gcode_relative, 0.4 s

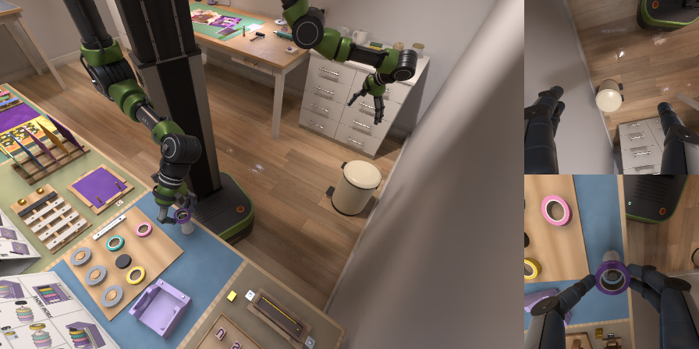R 432 -233 108, 0 2 -100, -28 96 2, 42, tips 0 -30 145, 12 29 146, -12 30 146. L 443 594 168, 0 0 -100, -100 0 0, 126, tips 0 75 145, 12 -74 147, -12 -74 147. Base. Camera 882 -278 761, -51 40 -76, 59 81 3

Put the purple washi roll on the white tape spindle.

T1 G91 G1 X0.0 Y0.7 Z-3.6 A0.0 B0.0 C0.0 S27.7
